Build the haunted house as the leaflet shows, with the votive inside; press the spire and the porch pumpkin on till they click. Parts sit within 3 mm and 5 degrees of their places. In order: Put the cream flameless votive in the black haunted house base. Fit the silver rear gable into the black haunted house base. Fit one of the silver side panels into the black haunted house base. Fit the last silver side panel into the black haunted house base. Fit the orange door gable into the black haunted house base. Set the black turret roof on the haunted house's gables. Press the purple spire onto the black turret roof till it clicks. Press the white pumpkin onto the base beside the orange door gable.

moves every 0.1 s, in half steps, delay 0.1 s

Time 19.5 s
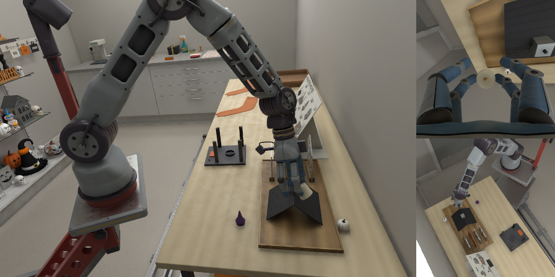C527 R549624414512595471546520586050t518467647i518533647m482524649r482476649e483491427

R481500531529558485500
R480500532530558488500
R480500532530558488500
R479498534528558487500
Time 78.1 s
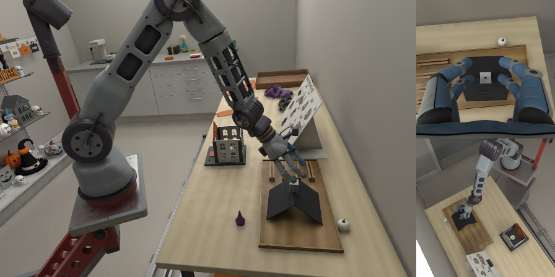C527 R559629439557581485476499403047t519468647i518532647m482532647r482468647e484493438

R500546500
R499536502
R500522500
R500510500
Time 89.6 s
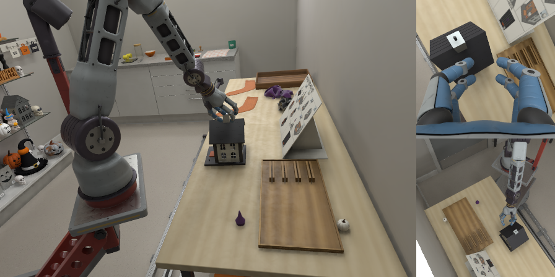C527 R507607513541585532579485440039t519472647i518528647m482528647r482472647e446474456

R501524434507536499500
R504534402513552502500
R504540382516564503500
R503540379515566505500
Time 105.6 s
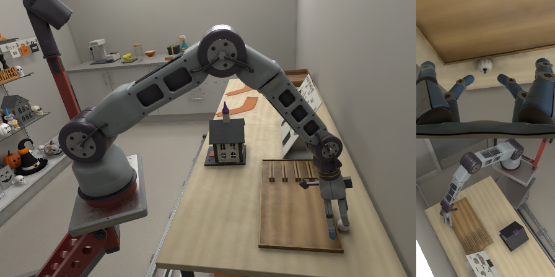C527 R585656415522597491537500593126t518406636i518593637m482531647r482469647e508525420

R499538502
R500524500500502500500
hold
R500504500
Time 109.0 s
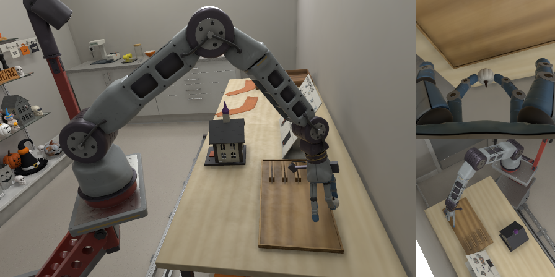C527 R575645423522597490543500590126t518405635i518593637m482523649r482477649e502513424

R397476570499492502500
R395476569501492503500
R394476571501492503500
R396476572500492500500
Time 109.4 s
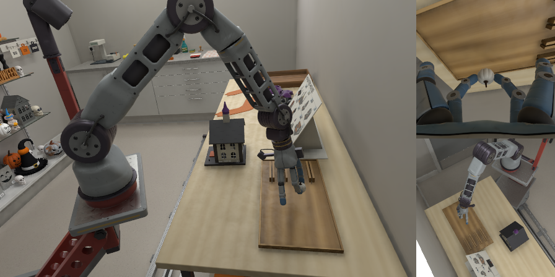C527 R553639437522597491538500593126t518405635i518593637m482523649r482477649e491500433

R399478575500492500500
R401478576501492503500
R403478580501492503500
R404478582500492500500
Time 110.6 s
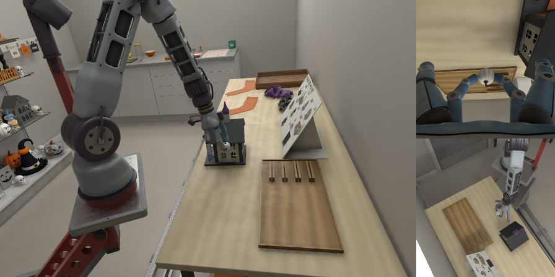C527 R496624490524597495520500598126t518405635i518593637m482523649r482477649e453480461

R427484604502492501500
R428490603502490501500
R428504603501490503500
R431522600501492503500
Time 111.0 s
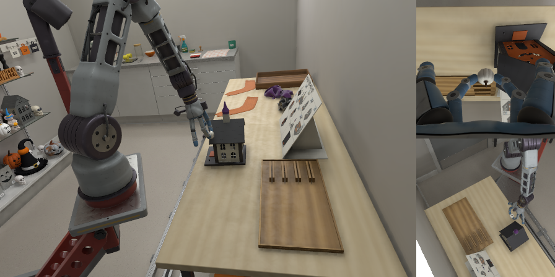C527 R481621512524597496514500599126t518405635i518593637m482523649r482477649e442480470

R446558578502494501500
R463590553
R485612526500498500500
R501614507
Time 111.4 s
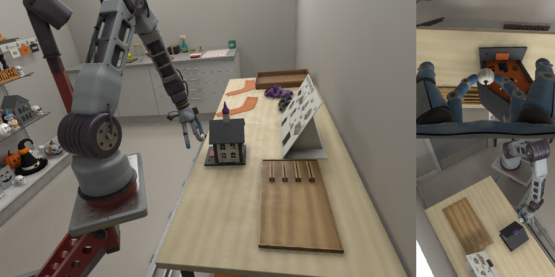C527 R471635526524597497511501599126t518405635i518593637m482523649r482477649e439488485

R520602496
R529582494
R526552497
R519530498
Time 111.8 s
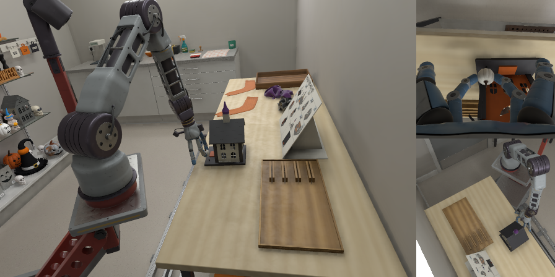C527 R475655526524597497511501599126t518405635i518593637m482523649r482477649e447504498

R510512498
hold
hold
hold
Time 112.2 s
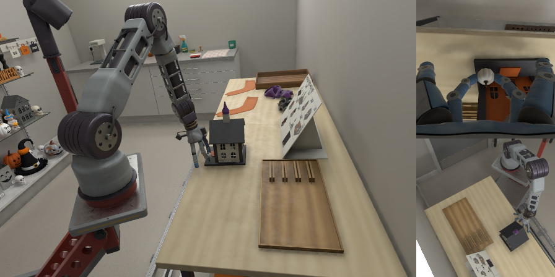C527 R476657526524597497510500599126t518405635i518593637m482523649r482477649e449507500

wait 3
R502502501
R501504503502500501500
R501506503
R499508502
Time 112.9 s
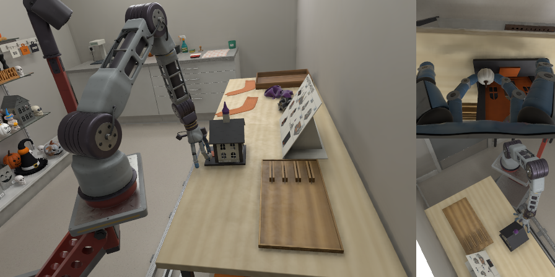C527 R477658526524597498510500599126t518405635i518593637m482523649r482477649e450507500

R502510501
R500512500
R500512500500502500500
R500512500
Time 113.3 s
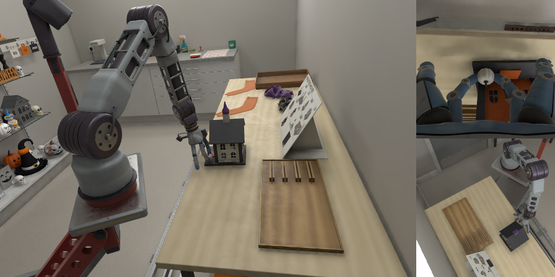C527 R477660526523597498511500599126t518405635i518593637m482523649r482477649e450509501

R500508500
R500506500
R500506500
hold
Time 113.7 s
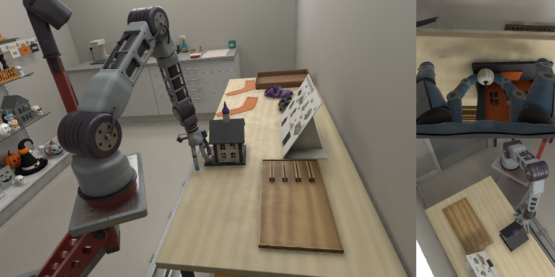C527 R477661526524597498511500599126t518405635i518593637m482523649r482477649e450510502

hold
Rm500511500r500489500
hold
Rm500512500r500489500
Rm500510499r500490499
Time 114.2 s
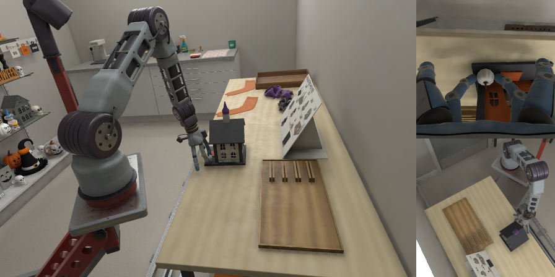C527 R477661526524597498511500599126t518405635i518593637m482528649r482471649e451510502

Rm500510499r500497499
Rm500510499r500500499
Rm500512500
Rt500501501m500504500r500502500
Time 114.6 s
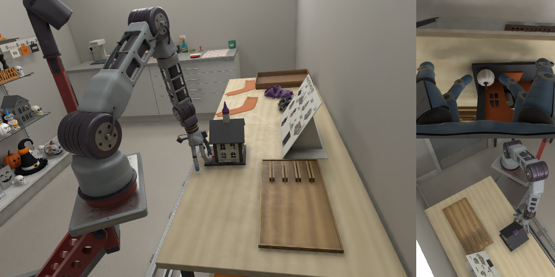C527 R477661526524597498511500599126t518405635i518593637m482536647r482464648e451510502

Rm500496501
Rm500491502
hold
Rm500493501
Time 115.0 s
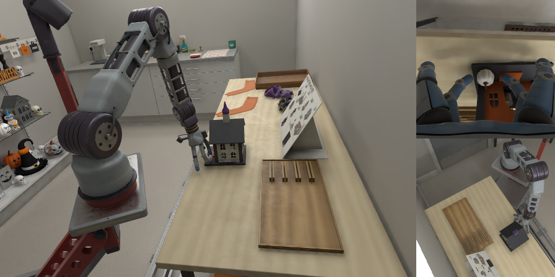C527 R477661527524597498511499599126t518406636i518593637m482539648r482466648e451510502

R498502499t500501500
R496494498
R492484498
R482462500
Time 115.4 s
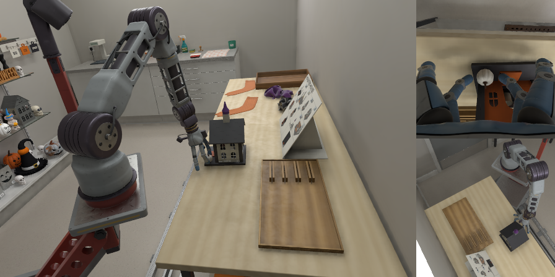C527 R476661527524597498511499599126t518407636i518593637m482533649r482466648e450510502

R474442503r500500499
R462424504
R455416505
R453414506
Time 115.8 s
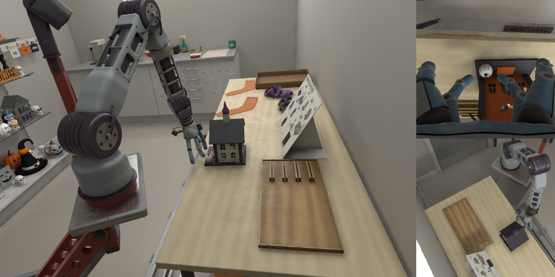C527 R471650527524597498511499599126t518407636i518593637m482532649r482467647e444501497

R458420504
R467440504r500499500
R477462502
R490484502
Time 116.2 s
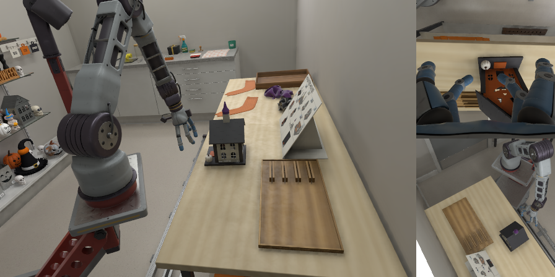C527 R462634528524597498511499599126t518407636i518593637m482532649r482466647e435489488

hold
hold
hold
hold
hold
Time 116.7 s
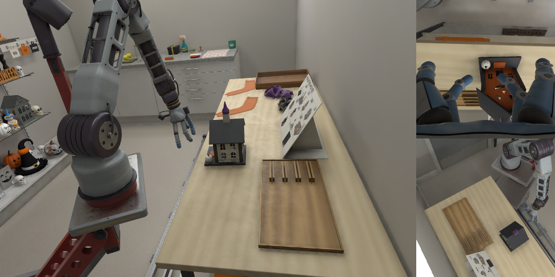C527 R461632528523597498511500599126t518407636i518593637m482532649r482466647e433488487

hold
R503500499
hold
hold
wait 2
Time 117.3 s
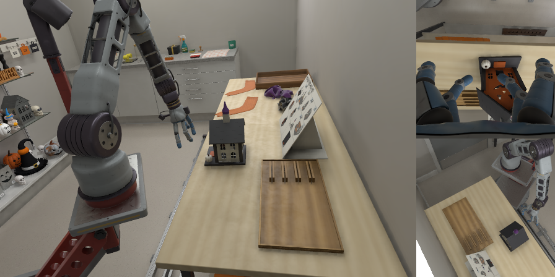C527 R462632528523597498511500599126t518407636i518593637m482532649r482466647e434488487

hold
hold
hold
hold
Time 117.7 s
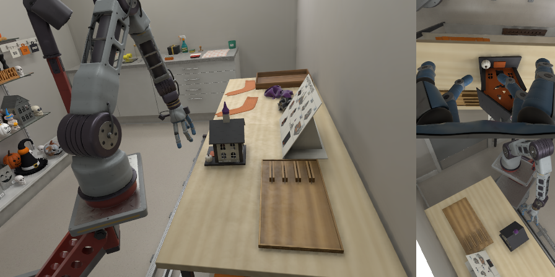C527 R462632528523597498511500599126t518407636i518593637m482532649r482466647e434488487

hold
hold
hold
hold
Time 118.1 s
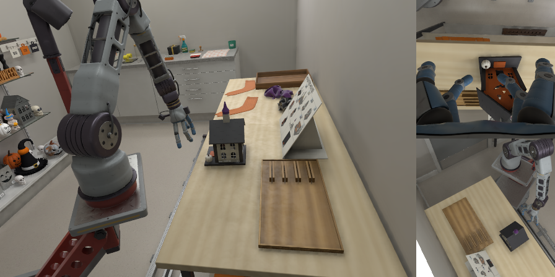C527 R462632528523597498511500599126t518407636i518593637m482532649r482466647e434488487

done
